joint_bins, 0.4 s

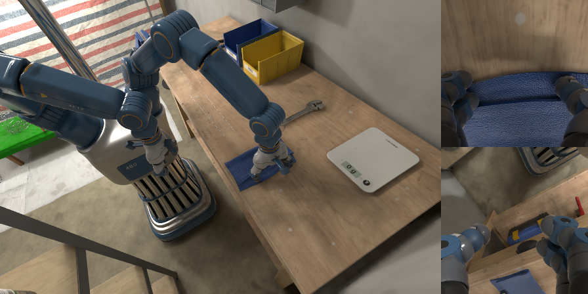R joints -32 44 13 99 -29 56 -85, 382 119 102, 0 0 -100, -84 54 0, 50, tips 0 -37 116, 15 36 117, -15 36 118. L joints 7 45 -25 77 0 46 64, 550 404 25, 11 3 -99, -3 -100 -3, 84, tips 0 54 116, 15 -53 117, -15 -53 117. Torso joints 161. Camera 825 170 642, -58 18 -80, 47 87 -14

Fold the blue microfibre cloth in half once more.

128 128 128 128 128 128 128 113 128 128 128 128 128 128 128 128 128 116 130 114 133 136 125 170 184 128 128 128 128 128 128 128 128 128 128
